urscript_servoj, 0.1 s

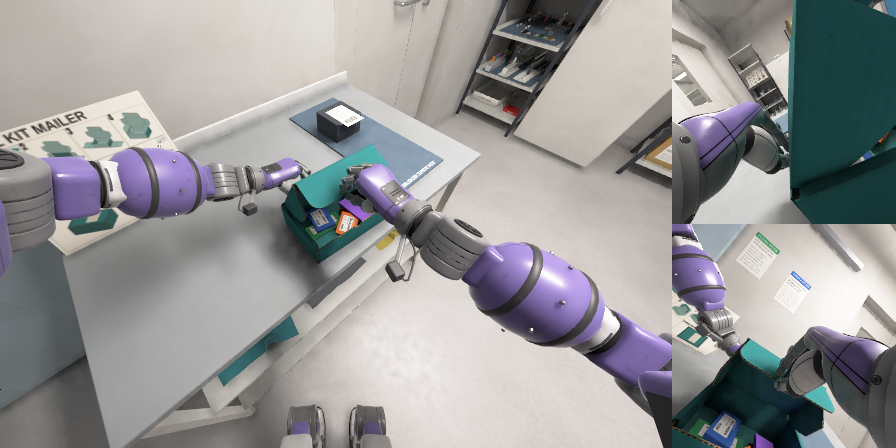R joints 36 45 -47 127 -9 -27 53, 461 -25 1013, 58 44 -69, 55 41 72, 4, tips 15 38 124, 21 56 125, 4 57 125, -12 57 122. L joints 93 38 -116 73 37 18 49, 585 82 890, 23 -42 -88, -58 66 -47, 3, tips 15 -37 124, 22 -56 126, 4 -56 125, -12 -57 121. Torso joints 491. Base. Head 0 54. Camera 126 0 1373, 58 0 -81, 0 -100 0
servoj([0.6207, 0.7905, -0.8228, 2.2111, -0.1651, -0.4657, 0.9228]) # right
rq_move(246) # right
set_thumb([0.015, 0.038, 0.124]) # right
set_index([0.021, 0.056, 0.125]) # right
set_middle([0.004, 0.057, 0.125]) # right
set_ring([-0.012, 0.057, 0.122]) # right
servoj([1.6317, 0.6580, -2.0316, 1.2726, 0.6502, 0.3113, 0.8562]) # left
rq_move(246) # left
set_thumb([0.015, -0.037, 0.124]) # left
set_index([0.022, -0.056, 0.126]) # left
set_middle([0.004, -0.056, 0.125]) # left
set_ring([-0.012, -0.057, 0.121]) # left
set_torso([0.491])
set_base([0.000, 0.000, 0.0000])
set_head([0.0007, 0.9508])

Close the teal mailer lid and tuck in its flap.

servoj([0.8829, 0.8502, -0.9710, 2.2725, 0.1339, -0.7036, 0.8535]) # right
rq_move(244) # right
set_index([0.021, 0.056, 0.126]) # right
set_middle([0.003, 0.056, 0.125]) # right
set_ring([-0.013, 0.057, 0.122]) # right
servoj([1.6317, 0.6586, -2.0315, 1.2735, 0.6499, 0.3106, 0.8555]) # left
set_index([0.021, -0.057, 0.125]) # left
set_middle([0.004, -0.056, 0.126]) # left
set_head([0.0029, 0.9501])
